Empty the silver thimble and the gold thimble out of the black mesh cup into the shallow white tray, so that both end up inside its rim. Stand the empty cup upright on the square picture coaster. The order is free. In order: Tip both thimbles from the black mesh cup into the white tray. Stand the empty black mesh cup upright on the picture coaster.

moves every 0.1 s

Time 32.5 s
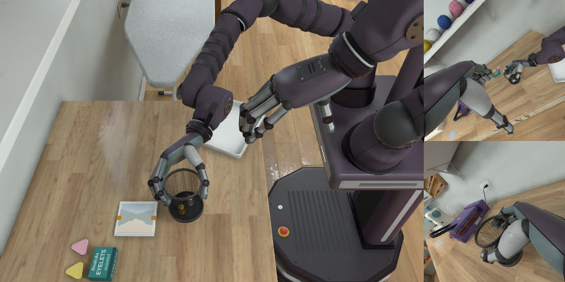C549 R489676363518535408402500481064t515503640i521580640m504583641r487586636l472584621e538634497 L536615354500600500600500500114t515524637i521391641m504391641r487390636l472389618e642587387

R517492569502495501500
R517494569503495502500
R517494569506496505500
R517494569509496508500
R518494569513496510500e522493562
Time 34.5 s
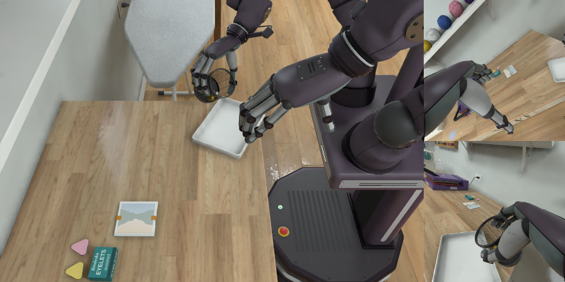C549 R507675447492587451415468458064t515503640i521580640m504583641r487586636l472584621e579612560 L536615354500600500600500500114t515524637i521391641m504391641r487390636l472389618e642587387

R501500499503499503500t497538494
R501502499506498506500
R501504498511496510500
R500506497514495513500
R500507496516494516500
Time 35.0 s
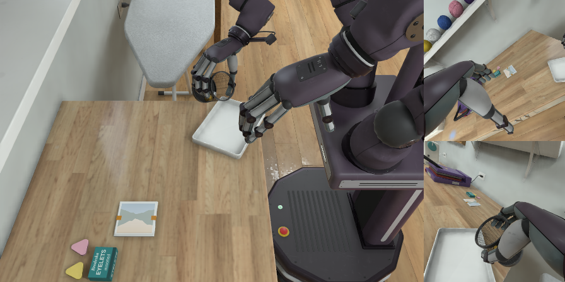C549 R507678447484591461421465450064t514503640i521580640m504583641r487586636l472584621e581607555 L536615354500600500600500500114t515524637i521391641m504391641r487390636l472389618e642587387

R501508497516494517500
R503509497516494517500
R503509498515494517500
R502510497515495518500
R501510497515496519500
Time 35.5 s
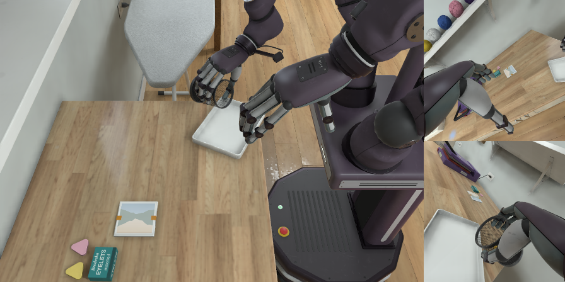C549 R506682446464591479435460436064t514503640i521580640m504583641r487586636l472584621e584597543 L536615354500600500600500500114t515524637i521391641m504391641r487390636l472389618e642587387

R503510495515496519500t499538494m500487497r501493499
R504510495514496519500
R506508496513497518500
R506507496512498517500
R507504496511499515500
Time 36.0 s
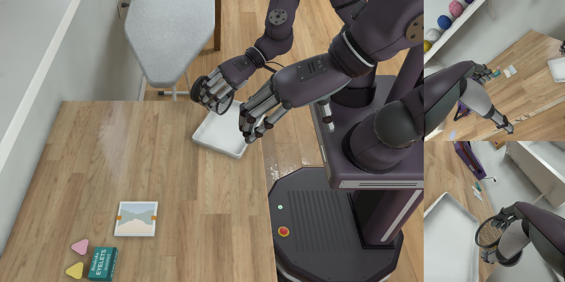C549 R506686445442581494449458425064t514503640i521580640m504583641r487586636l472584621e576600541 L536615354500600500600500500114t515524637i521391641m504391641r487390636l472389618e642587387

R506504496509499513500
R506502497508500512500
R506502497508500511500
R506501497508500511500
R506502497508500510500
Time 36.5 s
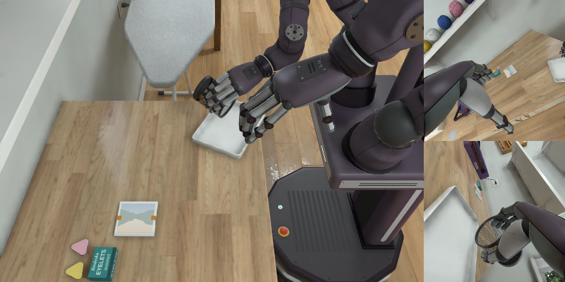C549 R508686444429571503456459420064t514503640i521580640m504583641r487586636l472584621e571602537 L536615354500600500600500500114t515524637i521391641m504391641r487390636l472389618e642587387

R506502497508500510500t500538494l500497500e485506489
R506501497508501510500
R506501497508501510500
R506501497507501510500
R506501497507501510500
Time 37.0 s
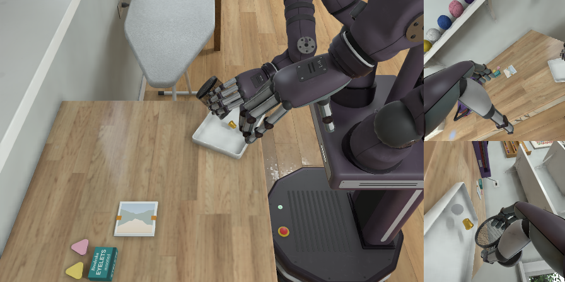C549 R509687443420560510461462416064t515503640i521580640m504583641r487586636l472584621e565604531 L536615354500600500600500500114t515524637i521391641m504391641r487390636l472389618e642587387

R506500498506501508500
R504500499504501506500
hold
hold
hold
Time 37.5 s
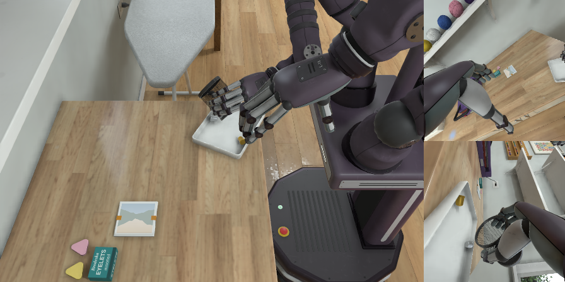C549 R510687443417554514463463415064t515503640i521580640m504583641r487586636l472584621e562605527 L536615354500600500600500500114t515524637i521391641m504391641r487390636l472389618e642587387

hold
hold
hold
hold
R500500501
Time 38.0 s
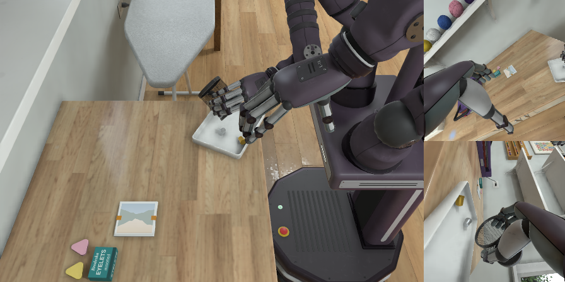C549 R510687443417554514462463415064t515503640i521580640m504583641r487586636l472584621e562605527 L536615354500600500600500500114t515524637i521391641m504391641r487390636l472389618e642587387

hold
hold
hold
hold
hold
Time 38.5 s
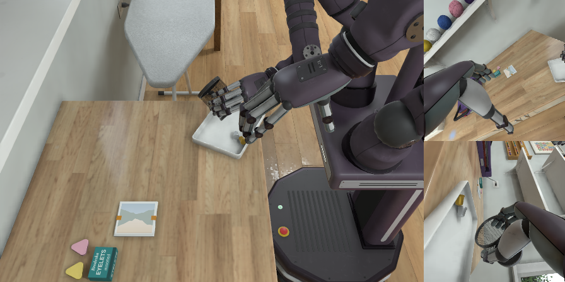C549 R510687443417554514462463415064t515503640i521580640m504583641r487586636l472584621e562605527 L536615354500600500600500500114t515524637i521391641m504391641r487390636l472389618e642587387

hold
hold
hold
hold
hold
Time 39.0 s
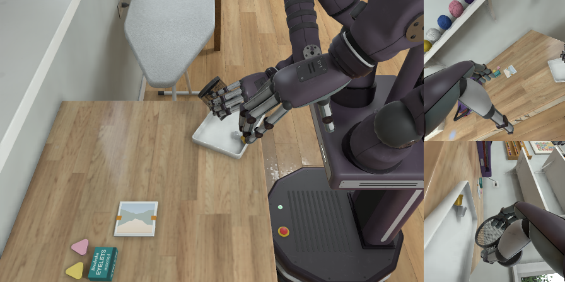C549 R510687443417554514462463415064t515503640i521580640m504583641r487586636l472584621e562605527 L536615354500600500600500500114t515524637i521391641m504391641r487390636l472389618e642587387

hold
R500495500497501498500
R499490498494501495500
R496483495488502491500
R493479491484503488500e513495515
R489477485482504486500
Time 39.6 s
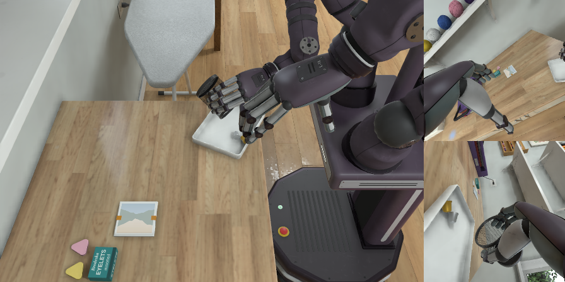C549 R509684441422562509457458420064t515503640i521580640m504583641r487586636l472584621e565603530 L536615354500600500600500500114t515524637i521391641m504391641r487390636l472389618e642587387

R485478480481504486500
R481479474480504486500
R479482470480504486500
R477483467480504485500l502497500e479518498
R475486464480503485500
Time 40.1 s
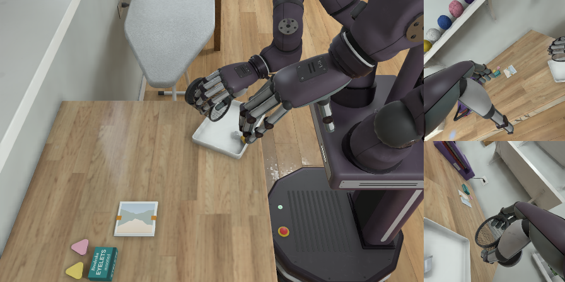C549 R502677429437577494443449436064t515503640i521580640m504583641r487586636l472584621e562606532 L536615354500600500600500500114t515524637i521391641m504391641r487390636l472389618e642587387

R473488461480503486500
R471490459480503486500
R471492457480504486500e468530482
R470494457479504486500e468533479
R470496456479504486500e469535476
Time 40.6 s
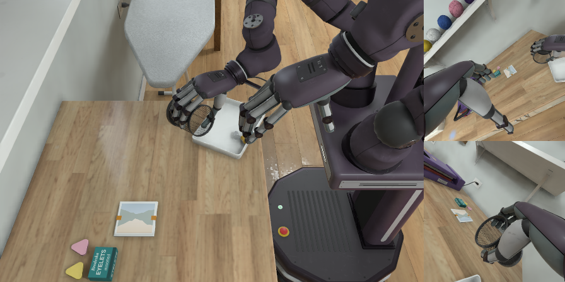C549 R491673411454585474428447455064t515503640i521580640m504583641r487586636l473584620e550618526 L536615354500600500600500500114t515524637i521391641m504391641r487390636l472389618e642587387

R469498456479504486500i499481496m500487496l500497500e471534474
R470499455480504486500e473535471
R470501456480504486500
R471503457480504486500
R471504458480504486500
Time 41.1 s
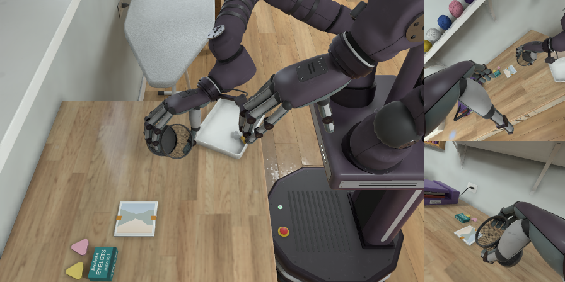C549 R478673391470582452415454474064t515503640i521580640m504583640r487586636l473584620e539632514 L536615354500600500600500500114t515524637i521391641m504391641r487390636l472389618e642587387

R472505460480504486500
R473506461479504486500e486537468
R476507464479504486500e488538470
R477508466479504486500
R479508469480504486500
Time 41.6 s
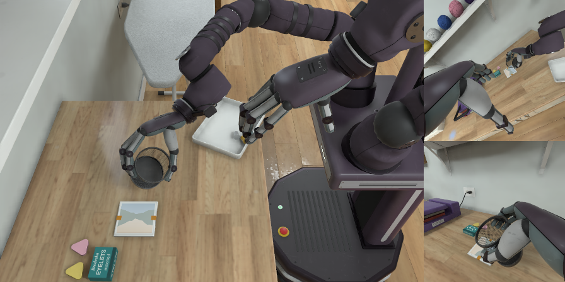C549 R468676373483571431406468490064t515503640i521580640m504583640r487586636l473584620e533647500 L536615354500600500600500500114t515524637i521391641m504391641r487390636l472389618e642587387

R481509472480504486500
R484509476480505486500t498538494l500496501
R486510480480505486500
R489509484479504485500
R491511488480504486500l500498500
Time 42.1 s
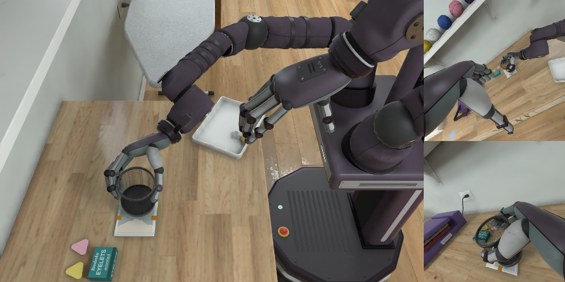C549 R461679362492551414401488502064t515503640i521580640m504583640r487586636l472584621e532659491 L536615354500600500600500500114t515524637i521391641m504391641r487390636l472389618e642587387

R494515493484503489500
R497518496489503493500
R499519499e499518498
R501515500
R501509501
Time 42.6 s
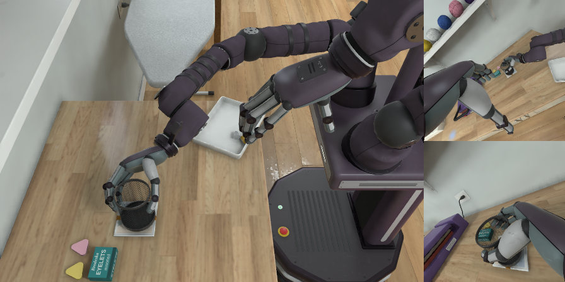C549 R459686359493538408400499507063t514503640i521580640m504583640r487586636l472584621e532667489 L536615354500600500600500500114t515524637i521391641m504391641r487390636l472389618e642587387

R501503501500500500500
hold
R501501501
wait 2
Rt499519499i500490499m500493499r501496500l500498500
Rt501500500i500500501m500499500r500499500l500499500
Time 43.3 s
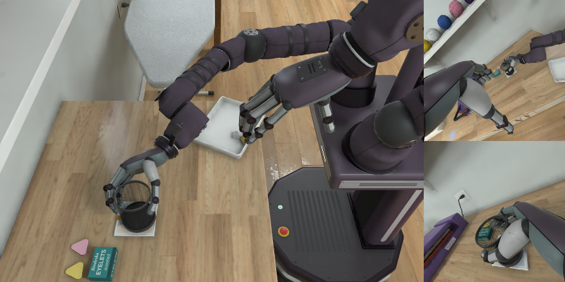C549 R459687359493538408400499507064t515503640i521580640m504583640r488586636l472585621e532667489 L536615354500600500600500500114t515524637i521391641m504391641r487390636l472389618e642587387

Rt500498500i500502500m500502500r500502500l500502500
Rt499497500i500504500m500504500r500504500l500504500
Rt499491500i500511500m500510500r500511500l500511500
Rt500480499i500520500m500519500r500518500l501513501
Rt500484499i500515499m500513499r500512500l501511501
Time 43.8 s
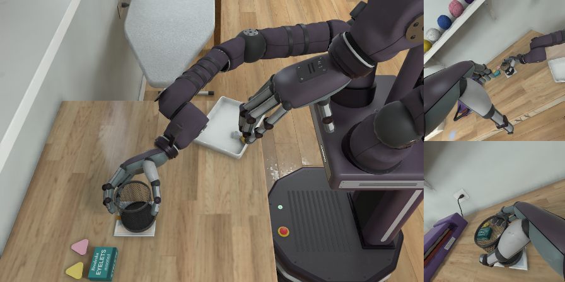C549 R459687359493538408400500507090t514490640i521593641m504596641r488599636l472596621e532668489 L536615354500600500600500500114t515524637i521391641m504391641r487390636l472389618e642587387

Rt501493499i500508499m500506499r500503500
Rl500504499
hold
R502498505t500497500i500503501m500503501r500503500l500504499
R502497512
R503493525i500502500
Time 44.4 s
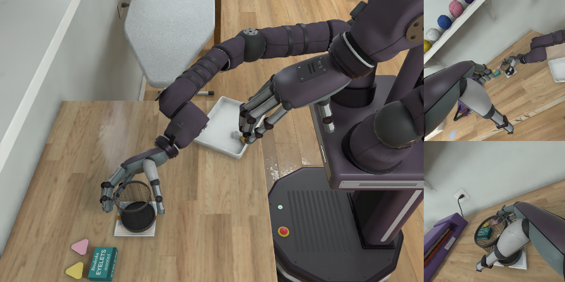C549 R459687360494538408400500507110t515480639i521604641m504604641r488605636l472606620e531667490 L536615354500600500600500500114t515524637i521391641m504391641r487390636l472389618e642587387

R503488540l500501500
R504479551e496492552
R505470557l500501500
R505459555
R505450549
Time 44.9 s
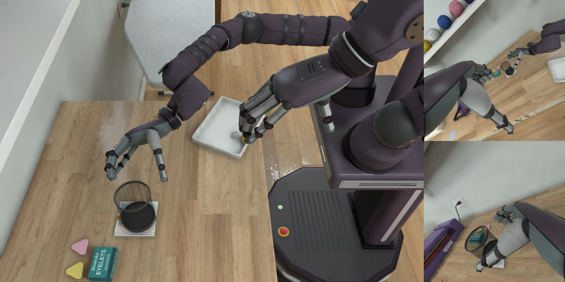C549 R460678379493538408400499507110t515480639i521604641m504604641r488605636l472607620e530663510 L536615354500600500600500500114t515524637i521391641m504391641r487390636l472389618e642587387

R505450539e506477534
R504456527
R503469516
R502483508
hold
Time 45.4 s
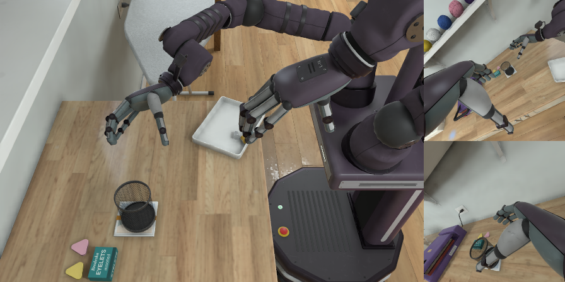C549 R461663390493538408400500507110t515480639i521604641m504604641r488605636l472607620e532655520 L536615354500600500600500500114t515524637i521391641m504391641r487390636l472389618e642587387

hold
hold
hold
R501499501
hold
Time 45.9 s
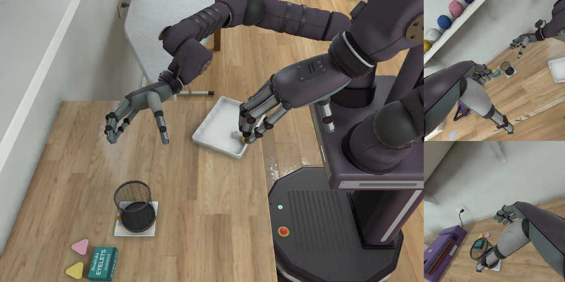C549 R461662390493538408400500507110t515480639i521604641m504604641r488605636l472607620e532655520 L536615354500600500600500500114t515524637i521391641m504391641r487390636l472389618e642587387

hold
hold
hold
hold
hold
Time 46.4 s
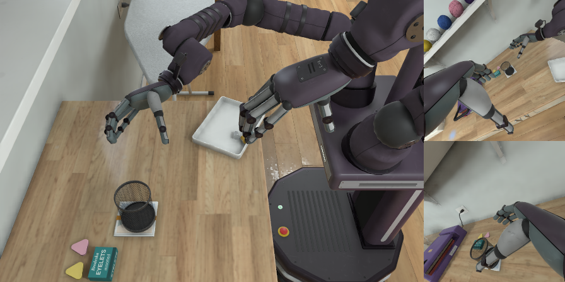C549 R461662390494538408400500507110t515480639i521604641m504604641r488605636l472607620e532655520 L536615354500600500600500500114t515524637i521391641m504391641r487390636l472389618e642587387

done
